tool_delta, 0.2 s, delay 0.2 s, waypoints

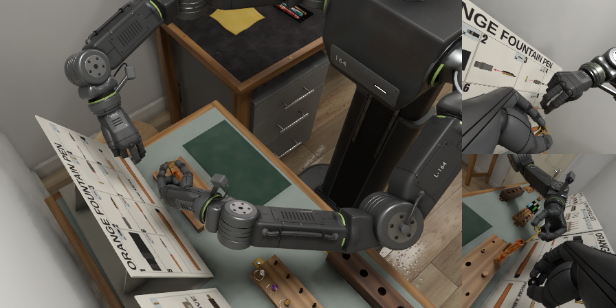R -204 723 517, 0 100 0, 58 0 -82, 8, tips 12 29 104, 19 51 105, 5 50 104, -8 36 47, -18 35 43. L -120 708 473, -23 16 96, 95 -16 25, 6, tips 12 -25 104, 14 -51 105, 5 -37 59, -9 -34 53, -18 -33 48. Base. Camera 917, 0 81 58, 100 0 0

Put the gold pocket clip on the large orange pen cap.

R500500500501499500492t501510497i500496499m501496499r500500500l500499501 L501493512500500500497t500498500i500502499m500500501r500500500l500500500 B500500500
